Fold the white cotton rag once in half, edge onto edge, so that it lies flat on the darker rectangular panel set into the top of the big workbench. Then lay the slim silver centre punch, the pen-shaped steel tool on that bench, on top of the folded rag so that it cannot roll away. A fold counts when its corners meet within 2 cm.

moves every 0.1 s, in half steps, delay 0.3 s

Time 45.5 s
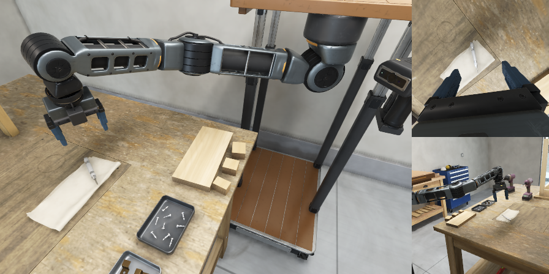C540 R420595367484597521580500560094e494559415

done
